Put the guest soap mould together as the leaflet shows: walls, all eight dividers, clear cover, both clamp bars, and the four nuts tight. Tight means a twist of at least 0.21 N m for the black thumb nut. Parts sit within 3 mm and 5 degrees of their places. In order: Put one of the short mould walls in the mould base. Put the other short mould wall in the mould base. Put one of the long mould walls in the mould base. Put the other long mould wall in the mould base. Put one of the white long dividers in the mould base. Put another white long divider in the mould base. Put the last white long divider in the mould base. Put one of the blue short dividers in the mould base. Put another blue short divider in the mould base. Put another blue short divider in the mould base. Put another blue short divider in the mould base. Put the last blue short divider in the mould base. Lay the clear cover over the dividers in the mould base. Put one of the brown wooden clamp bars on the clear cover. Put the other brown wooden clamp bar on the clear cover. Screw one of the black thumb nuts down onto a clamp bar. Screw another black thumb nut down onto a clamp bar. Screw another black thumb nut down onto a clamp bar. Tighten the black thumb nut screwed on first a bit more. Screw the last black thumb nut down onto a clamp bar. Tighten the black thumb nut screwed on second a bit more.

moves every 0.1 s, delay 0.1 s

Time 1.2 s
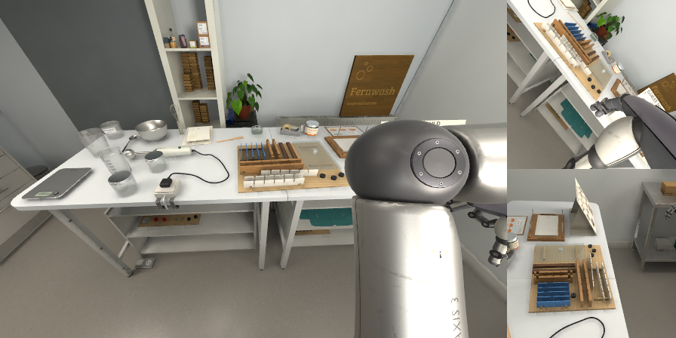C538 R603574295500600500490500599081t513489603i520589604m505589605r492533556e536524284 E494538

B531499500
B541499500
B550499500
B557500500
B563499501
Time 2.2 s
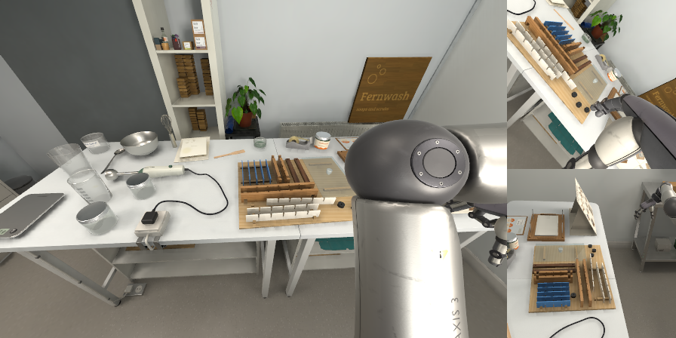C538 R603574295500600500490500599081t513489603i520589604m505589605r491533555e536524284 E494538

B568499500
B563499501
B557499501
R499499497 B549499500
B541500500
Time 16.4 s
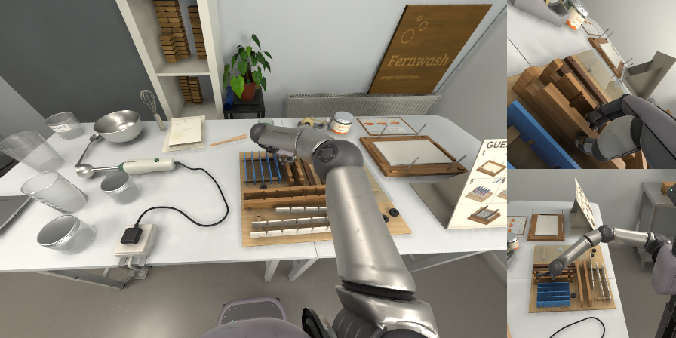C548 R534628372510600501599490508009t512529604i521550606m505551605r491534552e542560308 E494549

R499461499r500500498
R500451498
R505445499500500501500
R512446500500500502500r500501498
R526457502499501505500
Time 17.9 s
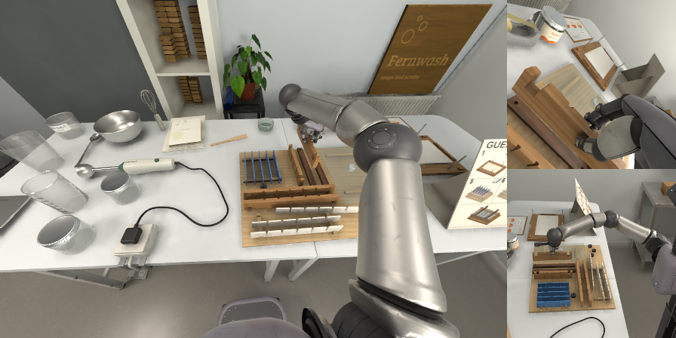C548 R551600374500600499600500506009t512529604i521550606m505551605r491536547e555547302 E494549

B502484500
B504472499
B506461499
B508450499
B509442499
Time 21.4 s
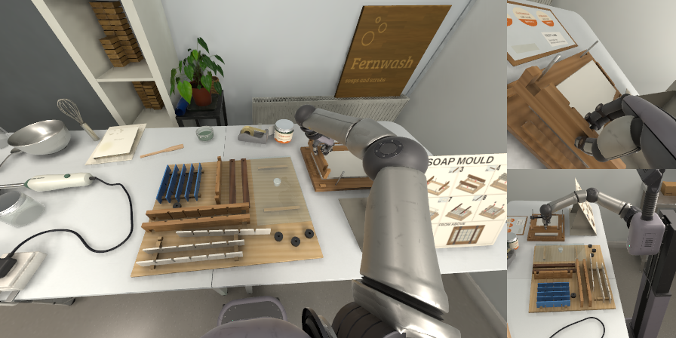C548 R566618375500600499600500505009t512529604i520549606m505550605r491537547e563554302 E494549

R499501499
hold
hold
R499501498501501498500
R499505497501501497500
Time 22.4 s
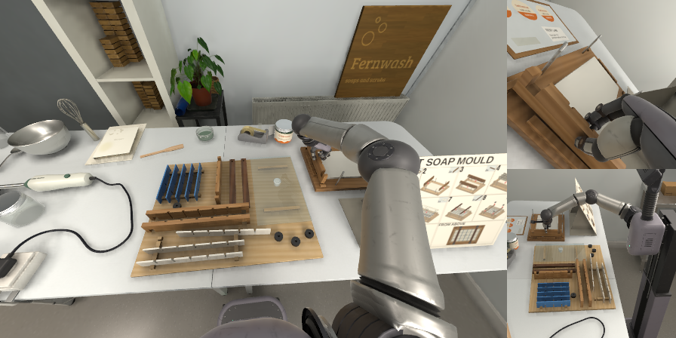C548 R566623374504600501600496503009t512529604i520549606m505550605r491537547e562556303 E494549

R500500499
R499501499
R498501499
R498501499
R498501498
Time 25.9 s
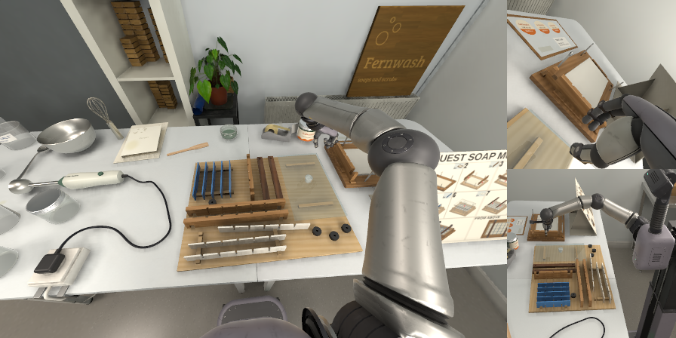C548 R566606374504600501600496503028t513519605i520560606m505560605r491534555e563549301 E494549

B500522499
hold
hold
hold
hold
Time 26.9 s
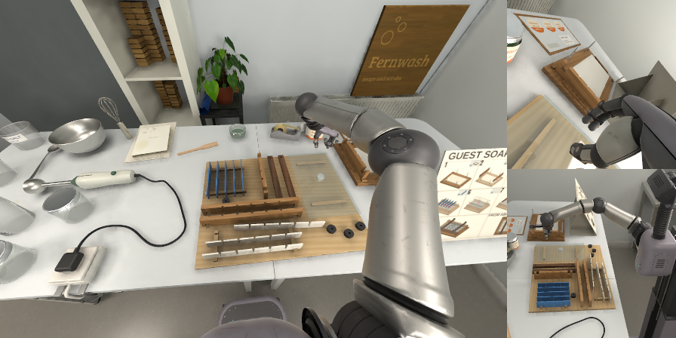C548 R566606375504600501600496503028t513519605i520560606m505560605r491534555e563549301 E494549

R491498499
R473496499501498501500
R447495497501497502500e475490504
R421494493501496503500e460485504
R402495486500496503500e446481503
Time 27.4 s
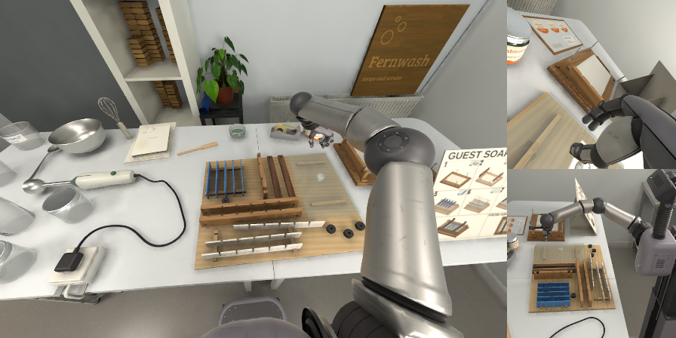C548 R561605375503600501600497504028t513519605i520560606m505560605r491534555e559548301 E494549

R394497477499496503500e441482500
R400501469499497502500e441484496
R415503466499498501500e448487493
R438504470499499500500e459491492
R462502479
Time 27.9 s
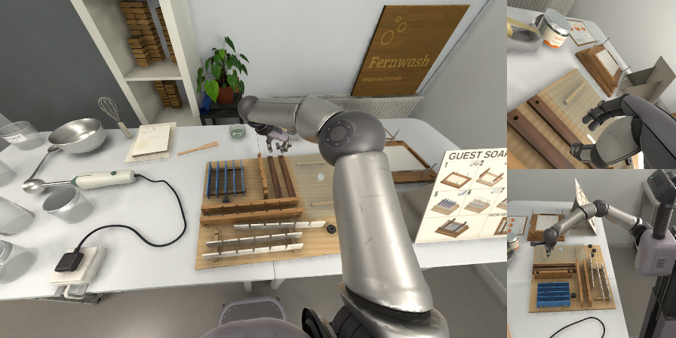C548 R518605365500600501600500510028t513519605i520560606m505560605r491534555e536541301 E494549

R483502489499500500500
R495500496
hold
hold
hold
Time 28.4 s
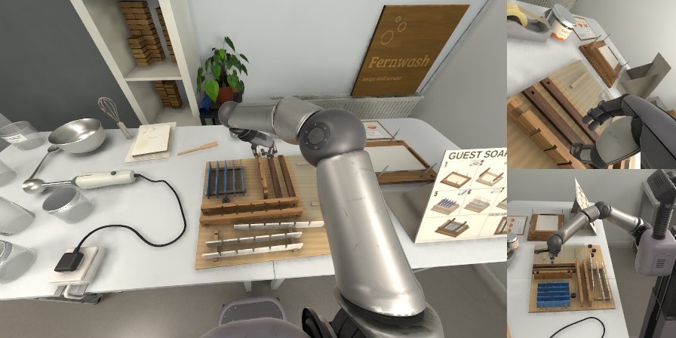C548 R509606360500600500599500510028t513519605i520560606m505560605r491534555e529539300 E494549

R499508499
R499517499
R499526499
R499528499
R500526499
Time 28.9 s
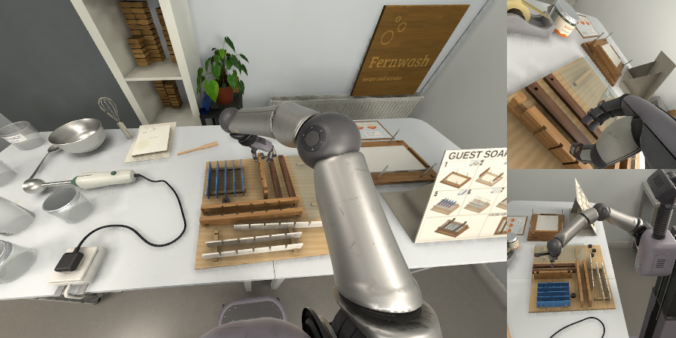C548 R508612360500600500599500510028t513519605i520560606m505560605r491534555e529541301 E494549

R500521499
R500513499
hold
hold
hold
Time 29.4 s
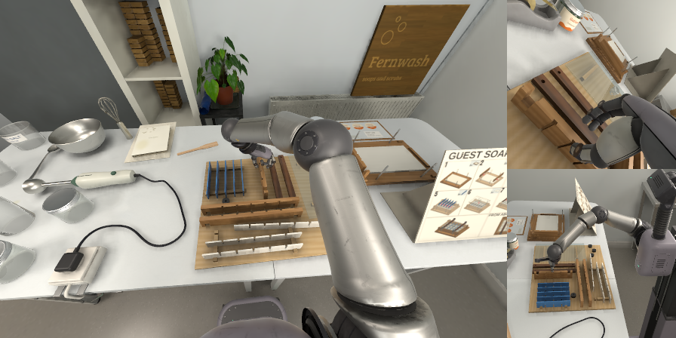C548 R509619360500600500599500510028t513519605i520560606m505560605r491534555e529545302 E494549

R500506501
R500512502
R500517502
R499517501
R500516500
R500514499
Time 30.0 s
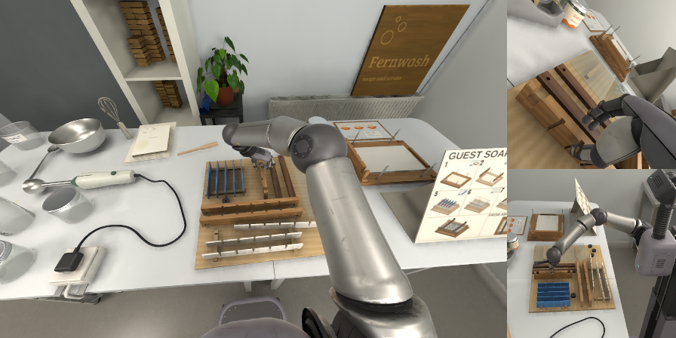C548 R509624361500600500599500510028t513519605i520560606m505560605r491534555e528549304 E494549

R500509499
hold
R499501499
hold
hold
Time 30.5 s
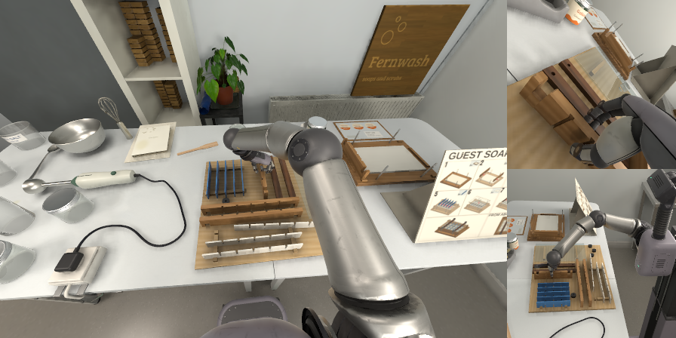C548 R509628361500600500599500510028t513519605i520560606m505560605r491534555e528551304 E494549

Rt500505500i500495500m500496500
Rt500506500i500494500
Ri500494500m500496500
Rt500505500i500494500m500495500
Rt500504500i500494500
Rt500504500i500494500m500495500
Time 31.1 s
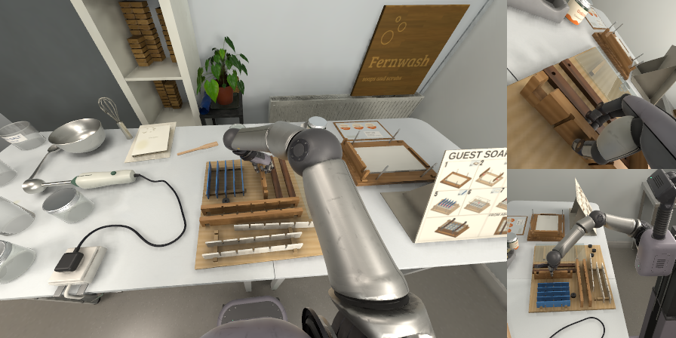C548 R509628361500600500599500510017t513525605i520553606m505555605r491534555e527551304 E494549

Rt500505500i500497500m500495500
Rt500500499i500499499m500495500
Rt500502499i499496499m500499500
Rt500509497i499493498m500498498
R499498499t501518495i498490497m500495497r500500498
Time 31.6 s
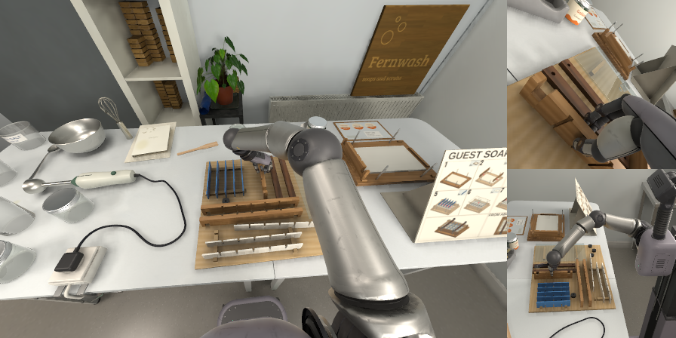C548 R509628361500600500599500510012t513525605i520550606m505550606r491534555e527551304 E494549

R499488499t502522492i498489496m500492496
R499475499t502520493r500500497
R500460499t503519493m499492496
R500450498r500500498
R500445498r500500498e502473488
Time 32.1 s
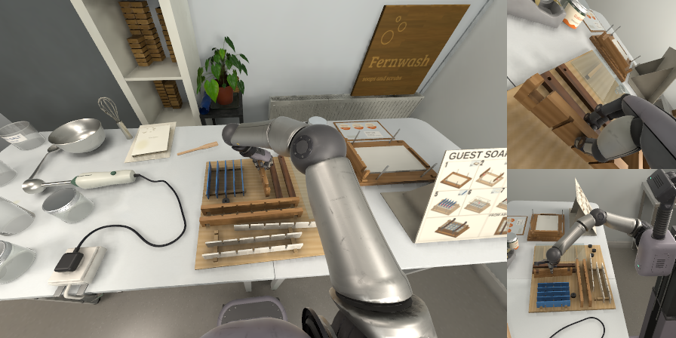C548 R509621361500600500599500510009t512528604i520549606m506550605r491534552e528548303 E494549

R499446498
R500452498r500500498
R499462498
R500476499r500501498
hold
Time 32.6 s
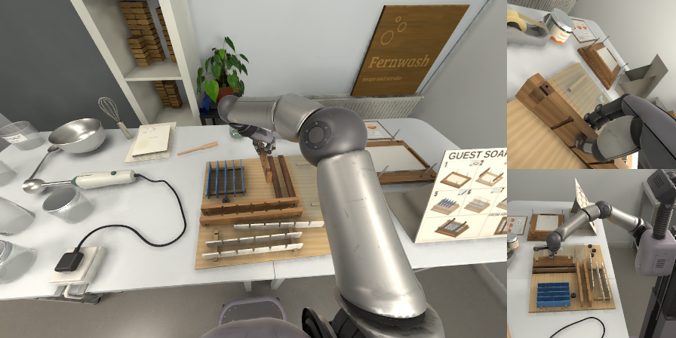C548 R509600361500600500599500510009t512528604i520549606m505550605r491534550e529538299 E494549

hold
Rt504519493r500501499
hold
hold
B500495500
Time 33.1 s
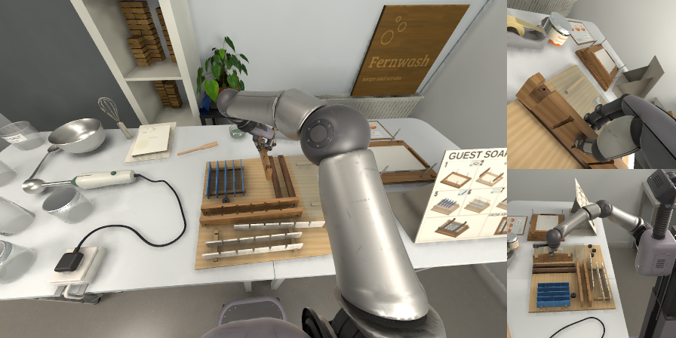C548 R509598361500600500599500510009t513528605i521549606m505550605r491535548e529537298 E494549

B500485500
B501474500
R505499499 B501463500
B501454500
B501445500
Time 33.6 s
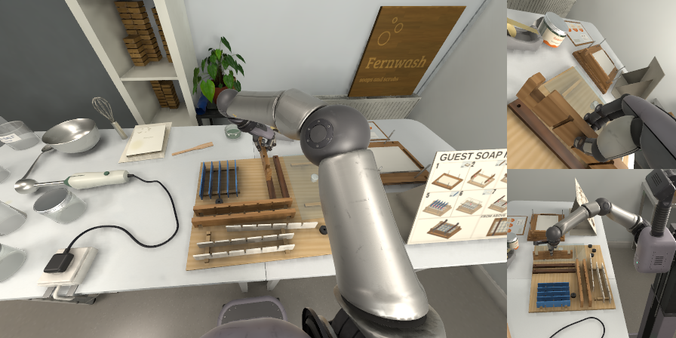C548 R509598361500600500599500510009t513528605i521549606m505550605r491535548e530537299 E494549

B502439500
B502433500
B502430500
B502428500
B502428500
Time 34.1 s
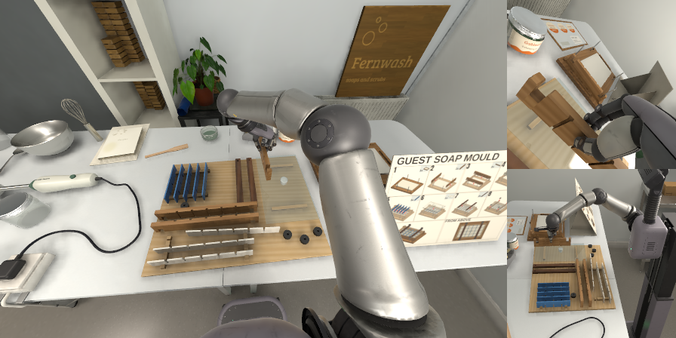C548 R509598361500600500599500510009t513528605i521549606m505550605r491535548e530537298 E494549

B502430500
B502434500
B501439500
B501445500
B501453500
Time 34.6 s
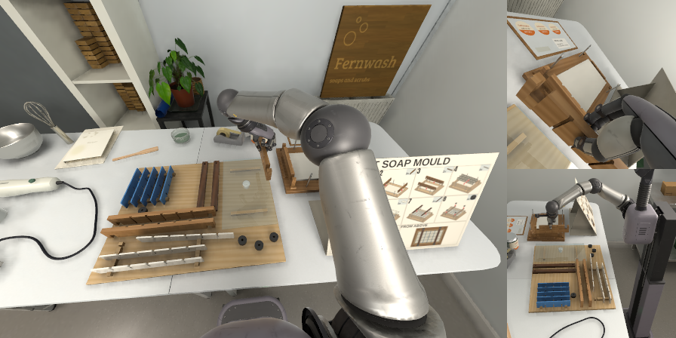C548 R509598361500600500599500510009t513528605i521549606m505550605r491535548e529537298 E494549

B501463500
B501474500
B500485500
B501493500
B502491500
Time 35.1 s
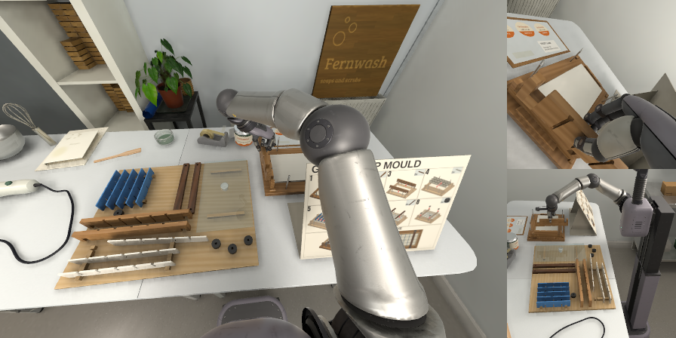C548 R508598361500600500599500510009t513528605i521549606m505550605r491535548e528537298 E494549

B506481500
B509469500
B512458499
B514449499
B517441500
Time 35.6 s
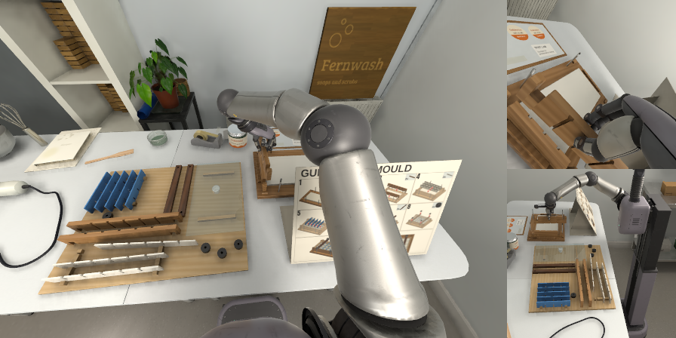C548 R509598361500600500599500510009t513528605i521549606m505550605r491535548e530537299 E494549

B519437500
B519434500
B519433500
B519434500
B518438500
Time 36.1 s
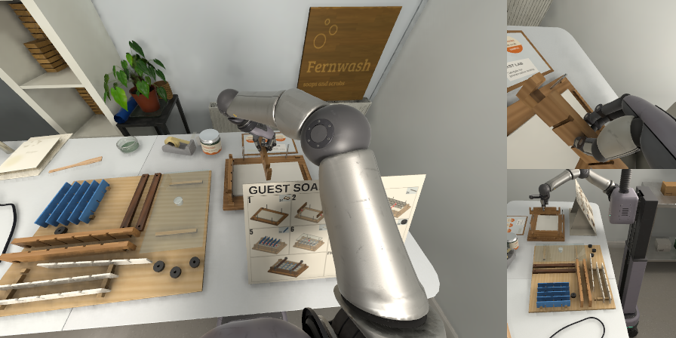C548 R509598361500600500599500510009t513528605i521549606m505550605r491535548e529537298 E494549

B516445500
B513452500
B511462499
B508472499
B504485500
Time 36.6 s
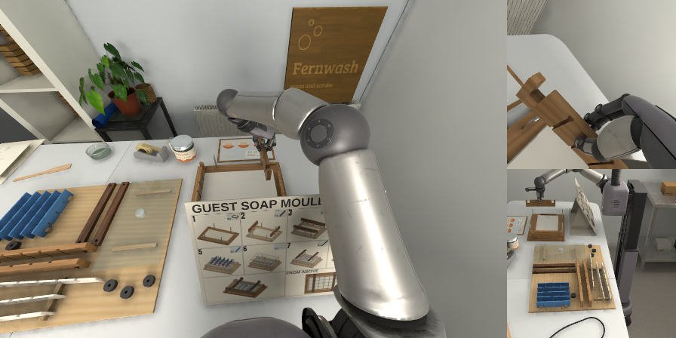C548 R508598361500600500599500510009t513528605i521549606m505550605r491535548e528537298 E494549

hold
hold
hold
hold
hold
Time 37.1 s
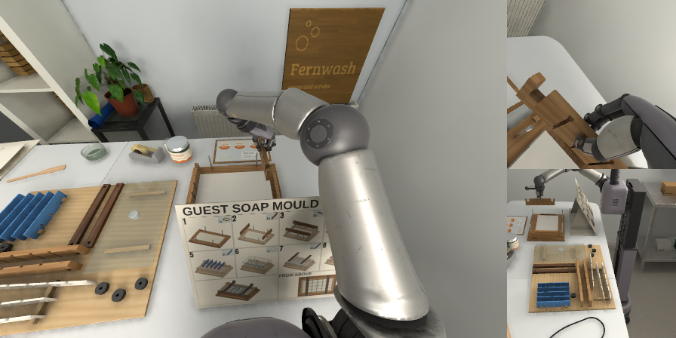C548 R509598361500600500599500510009t513528605i521549606m505550605r491535548e530537299 E494549

hold
hold
hold
R503499490500501500500
R508500481
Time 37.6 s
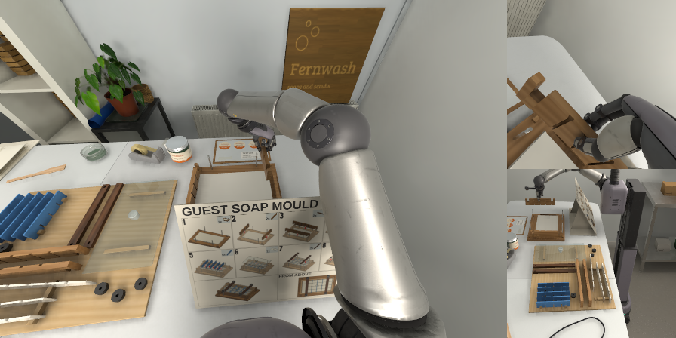C548 R509598361500600500599500510009t513528605i521549606m505550605r491535548e529537298 E494549

R513504470500502500500
R515510464500503500500
R513518468
R509526476500502500500
R505532487
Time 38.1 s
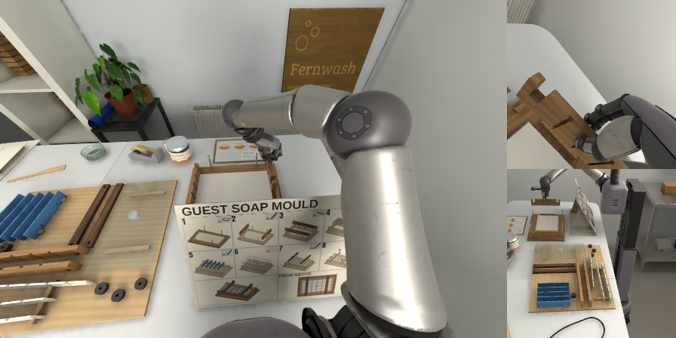C548 R514601350500600500600500507009t513528605i521549606m505550605r491535548e537531295 E494549

R502535494
R500534497
R499528498
R499518498
hold
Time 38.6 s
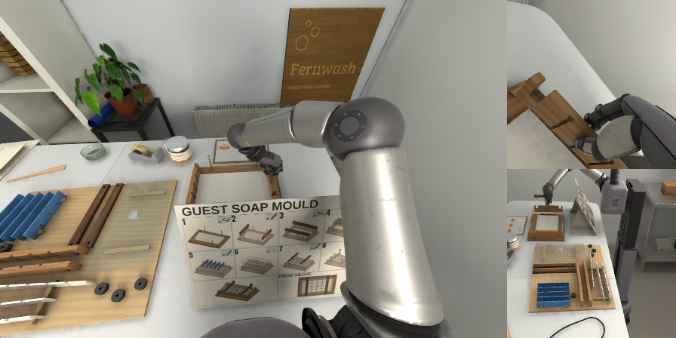C548 R515615347500600500600500506009t513528605i521549606m505550605r491535548e537534297 E494549

hold
hold
R504503501500501499500
R508506503500502499500
R510509504500503499500
R510508503500503499500
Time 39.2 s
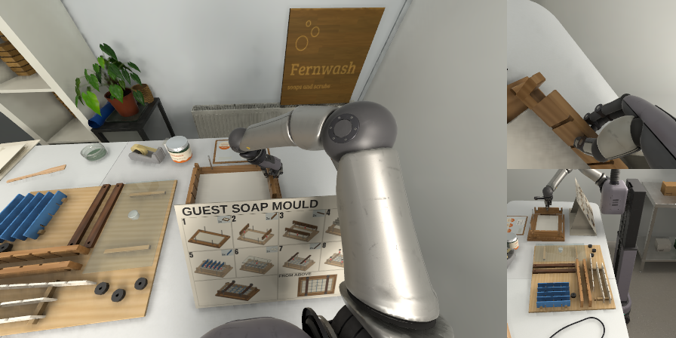C548 R516619347501600500600499506009t513528605i521549606m505550605r491535548e537536299 E494549

R506506501
R503502500
hold
hold
R499502499
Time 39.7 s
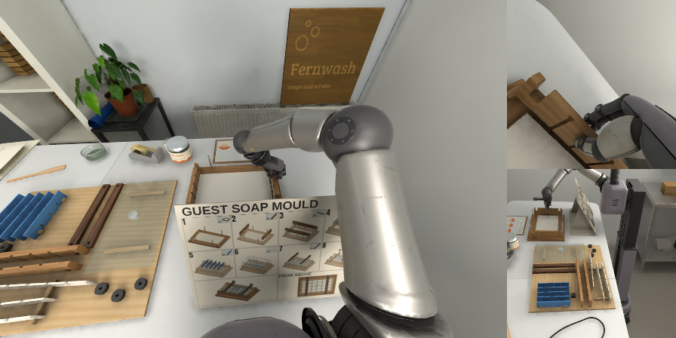C548 R519621349501600500600499503009t513528605i521549606m505550605r491535548e538538300 E494549

R500505499
R499506500
R499504500
hold
R499501498
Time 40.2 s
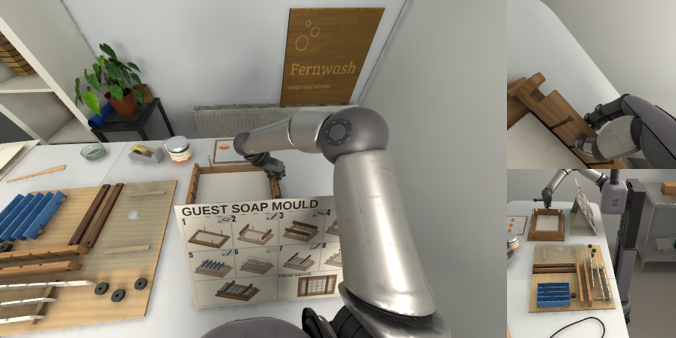C548 R519623349501600500600499503009t513528605i521549606m505550605r491535548e537539300 E494549

R500501498
R501501498
R501501499
R500501499
R499502499
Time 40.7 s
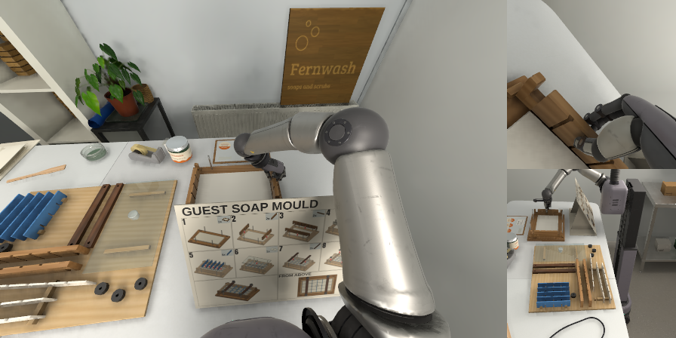C548 R519624349501600500600499503009t513528605i520549606m505550605r491535548e538539300 E494549

R499504499
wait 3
Rt503515495i498491497m500494498r500501499
Rt501505499i499497499m500498499r500500499
Rt500499500i500501500m500501500r500499500
R500498499t500498500i500502500m500502500r500499501
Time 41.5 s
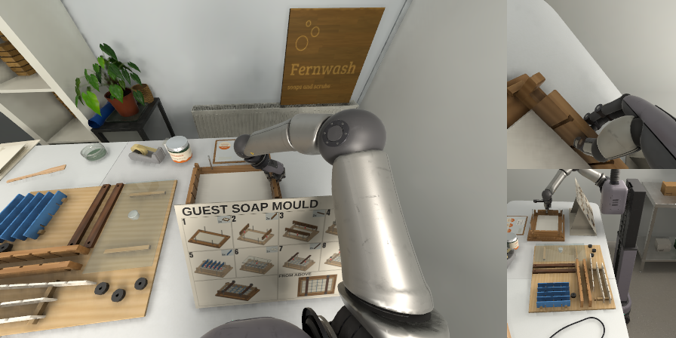C548 R519625349501600500600499503009t513528605i521549606m505550605r491536547e537540301 E494549

R500488499t500497500i500503500m500503500r500500501
R499476499500499500500t500496500i500504500m500504500
R497462500500498500500t500493499i500510499m500508500r500499503e501480488
R493456500500496500500i500508499m500506500r500499505
R485458502500491500500t500497500r500498505
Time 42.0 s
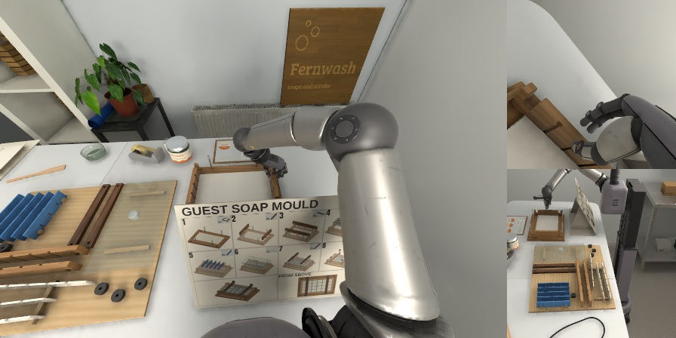C548 R519617349501600500600499504023t513521604i520556606m505557605r491535549e538537299 E494549

R477466505500486500500r500499505
R471478507500482500500m500501500r500500503
R468488508500480500500
R467495507500478500500
R466498507500478500500
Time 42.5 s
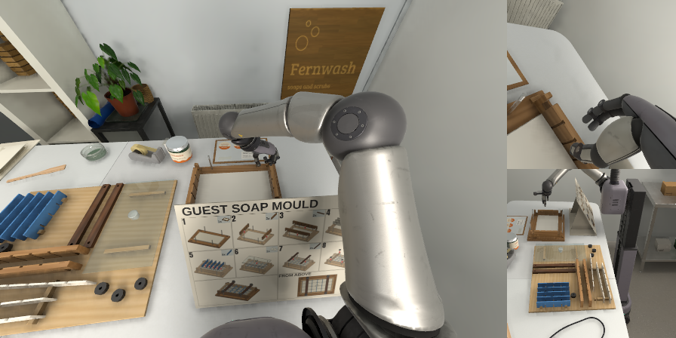C548 R509606351501600500596499527028t513519605i520560605m505560605r491534555e535531295 E494549

R466499507500478501500
R466499508500479501500
R466500508500479501500
R467500507500479500500
R468499507501479501500
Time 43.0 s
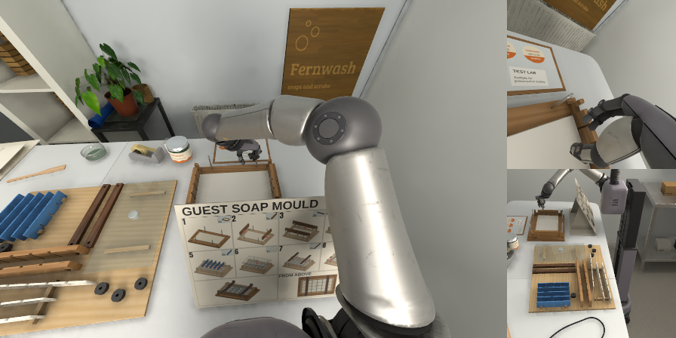C548 R494606355501600500583500556028t513519605i520560605m505560605r491534555e529533296 E494549

R471499506500481501500
R476499505500484501500
R481500503500488500500
R488499501
R494499500
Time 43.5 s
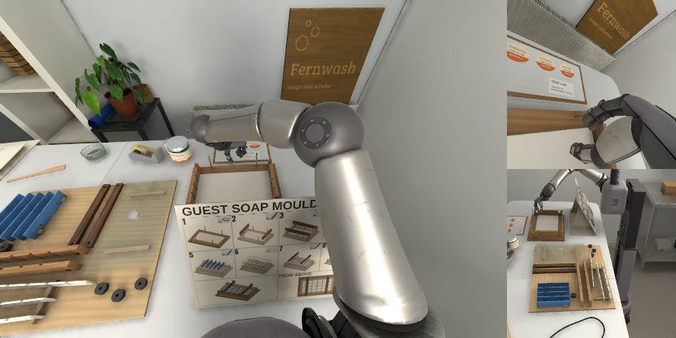C548 R483606357500600500567500574028t513519605i520560605m505560605r491534555e526535296 E494549

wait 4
R500500499
hold
hold
B499502500
B498507500
R500499499 B495515500
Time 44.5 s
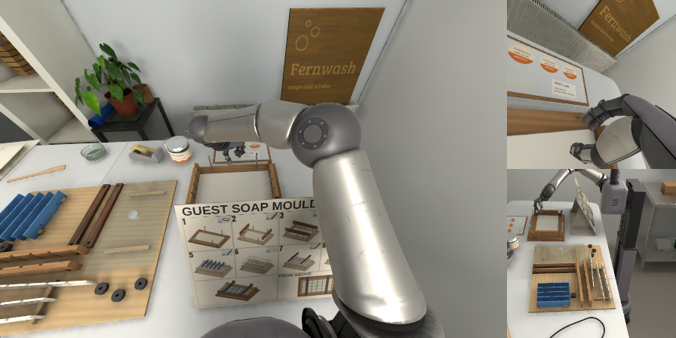C548 R483606357500600500566500575028t513519605i520560605m505560605r491534555e525536296 E494549

B492523500
B489531500
B487539500
B485546500
B483552500
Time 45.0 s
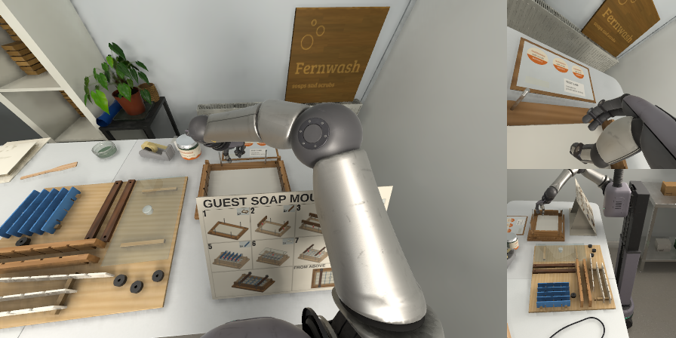C548 R483606357500600500566500575028t513519605i520560605m505560605r491534555e524536296 E494549

B481557500
B480561500
B479565500
B478568500
B476571500
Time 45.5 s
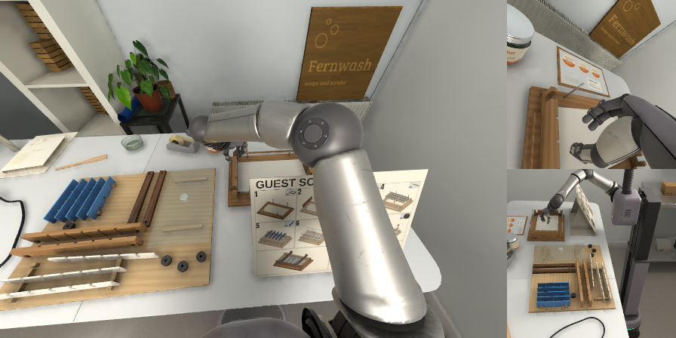C548 R483606357500600500566500575028t513519605i520560605m505560605r491534555e525536296 E494549

B476572500
B476572500
B477570500
B477569500
B478566500
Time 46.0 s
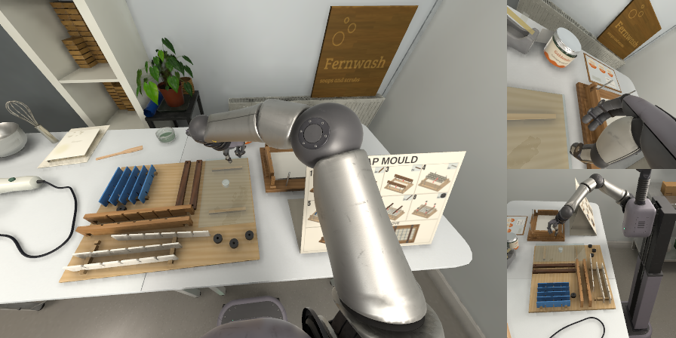C548 R483606358500600500566500575028t513519605i520560605m505560605r491534555e526536297 E494549

B479562500
B481557500
B482552500
B485547500
B487540500
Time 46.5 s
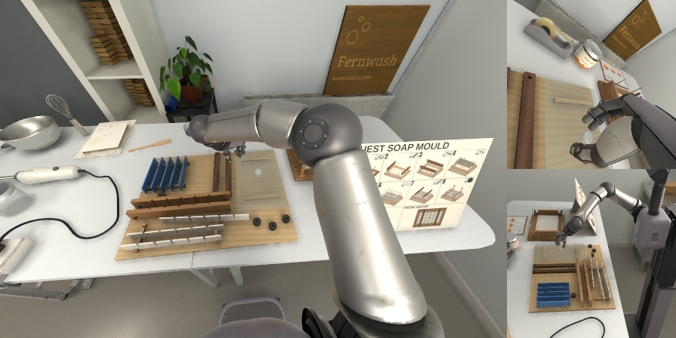C548 R483606358500600500566500575028t513519605i520560605m505560605r491534555e523536296 E494549

B490532500
B492524500
B494516500
B497508500
hold
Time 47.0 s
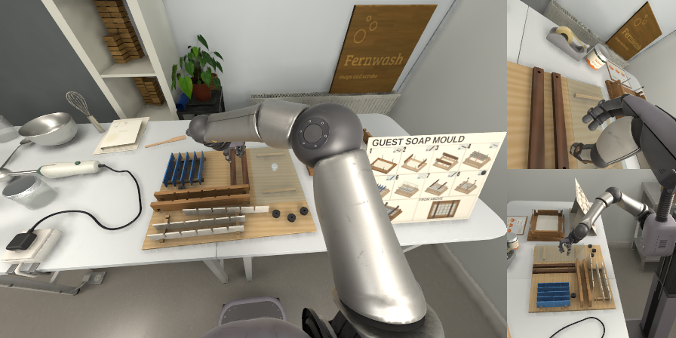C548 R483606358500600500566500575028t513519605i520560605m505560605r491534555e526536297 E494549

hold
hold
hold
hold
R494499495500496500500
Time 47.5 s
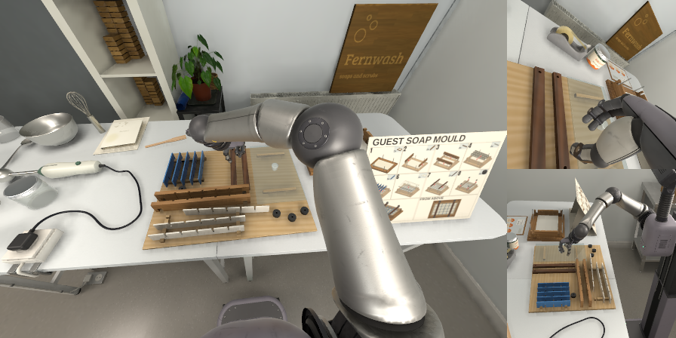C548 R483606357500600500566500575028t513519605i520560605m505560605r491534555e525536296 E494549

R488499492500491500500
R481499487500485500500
R475500483500481500500
R472500480500478500500
R471500480500477500500
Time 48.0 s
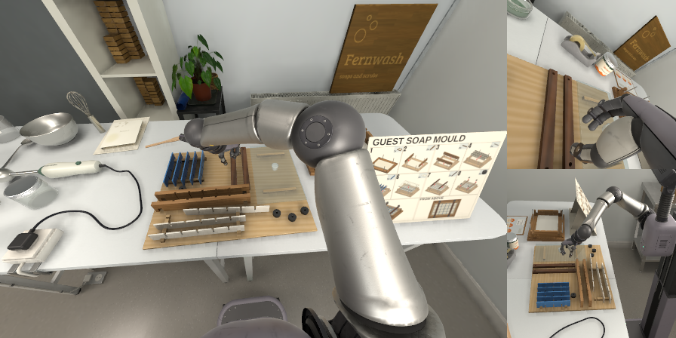C548 R478606354500600500555500584028t513519605i520560605m505560605r491534555e525534295 E494549

R470500480500477500500
R470500481500477500500
R470500481500477500500
R470500481500477500500
R471502480500477500500
